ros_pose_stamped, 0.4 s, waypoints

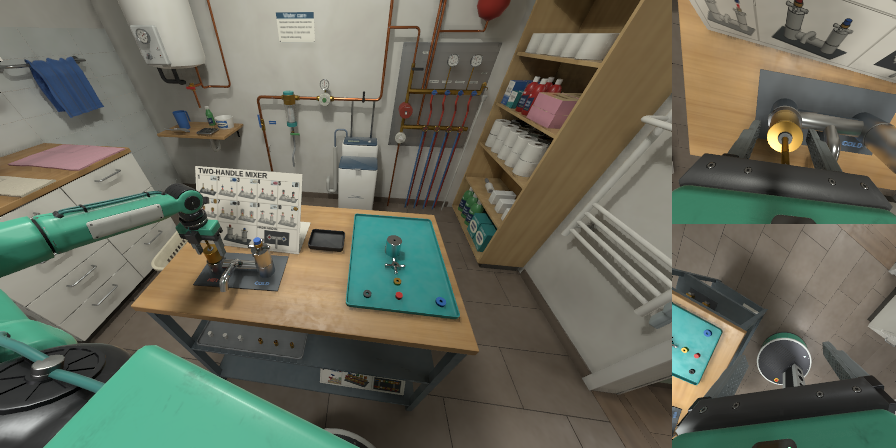R 420 -421 1142, 0 0 -100, -57 -82 0, 110. L 467 596 918, 0 0 -100, 27 -96 0, 68. Base. Camera 133 30 1469, 71 26 -65, 35 -94 0
right_pose: {position: {x: 0.4202, y: -0.4208, z: 1.1421}, orientation: {x: -0.954, y: 0.299, z: -0.001, w: 0.001}}
right_gripper: {position: 0.1100}
left_pose: {position: {x: 0.4669, y: 0.5964, z: 0.9178}, orientation: {x: -0.991, y: -0.134, z: 0.002, w: 0.001}}
left_gripper: {position: 0.0676}
base: {forward: 0.0000, left: 0.0000, turn_left: 0.000}

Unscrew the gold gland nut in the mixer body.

right_pose: {position: {x: 0.4201, y: -0.4208, z: 1.1421}, orientation: {x: -0.954, y: 0.299, z: -0.001, w: 0.001}}
left_pose: {position: {x: 0.4670, y: 0.5963, z: 0.9170}, orientation: {x: -0.991, y: -0.134, z: 0.001, w: 0.002}}
left_gripper: {position: 0.0617}
base: {forward: -0.0001, left: 0.0000, turn_left: 0.000}
